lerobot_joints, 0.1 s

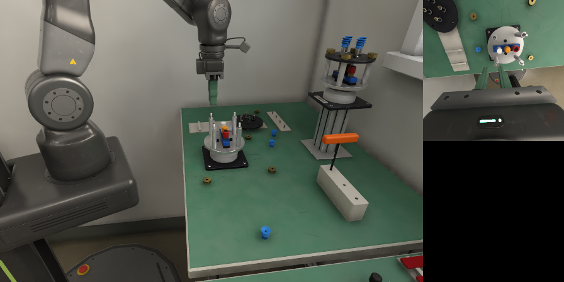R joints -9 23 105 0 52 31, 440 -8 1000, 0 0 -100, -37 -93 0, 23. Torso joints 490. Base. Camera 119 -612 1259, 40 76 -51, 88 -47 -1
{"j1.pos": -8.7, "j2.pos": 23.0, "j3.pos": 105.3, "j4.pos": -0.2, "j5.pos": 51.6, "j6.pos": 30.6, "grip.pos": 21, "t1.pos": 490.2, "forward.pos": 0.0, "left.pos": 0.0, "turn_left.pos": 0.0}

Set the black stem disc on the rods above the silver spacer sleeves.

{"j1.pos": -10.5, "j2.pos": 25.9, "j3.pos": 99.0, "j4.pos": -0.2, "j5.pos": 55.1, "j6.pos": 32.1, "grip.pos": 57, "t1.pos": 490.1, "forward.pos": 0.1, "left.pos": 0.0, "turn_left.pos": 0.0}
